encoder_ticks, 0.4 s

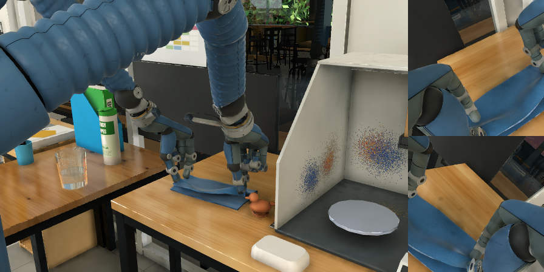R joints 116 9 28 80 -84 -21 57, 835 -135 60, -5 -6 -100, 97 25 -6, 0, tips 27 62 197, 30 88 199, 11 72 101, -18 69 90. L joints 122 -6 9 89 23 3 -13, 796 88 50, -6 -17 -98, -100 2 5, 4, tips 27 -53 197, 29 -96 198, 11 -71 111, -19 -66 99. Torso joints 308. Camera -74 -804 585, 71 64 -31, 66 -75 -3
3365,2154,2364,2962,1097,1810,2693,0,27,62,197,30,88,199,11,72,101,-18,69,90,3440,1979,2155,3064,2315,2080,1903,4,27,-53,197,29,-96,198,11,-71,111,-19,-66,99,308

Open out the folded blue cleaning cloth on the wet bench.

3365,2153,2364,2961,1097,1810,2693,0,29,87,188,34,65,189,11,72,101,-18,69,90,3440,1980,2156,3067,2314,2079,1903,27,27,-37,198,27,-112,200,11,-70,119,-19,-65,106,308
